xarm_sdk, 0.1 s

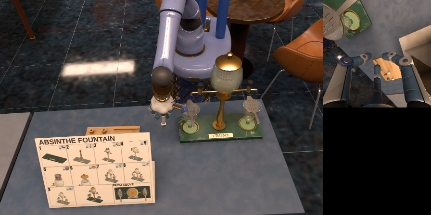R 546 -62 192, -11 -6 -99, 69 -72 -3, 28, tips 0 -23 147, 19 11 147, -19 11 146. Base. Camera 1267 106 1065, -66 -15 -74, -17 98 -5
arm.set_servo_cartesian([545.9, -61.5, 191.9, -178.3, 6.9, 44.0])
arm.set_gripper_position(170)
arm.move_thumb(0.0, -22.6, 146.7)
arm.move_index(19.0, 11.0, 146.7)
arm.move_middle(-19.1, 11.4, 146.5)
base.move(0.0, 0.0, 0.0)

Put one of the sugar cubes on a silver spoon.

arm.set_servo_cartesian([547.0, -106.3, 182.6, -179.9, 5.8, 44.8])
arm.set_gripper_position(172)
arm.move_thumb(0.0, -22.6, 146.8)
arm.move_index(19.1, 11.2, 146.8)
arm.move_middle(-19.2, 11.6, 146.6)
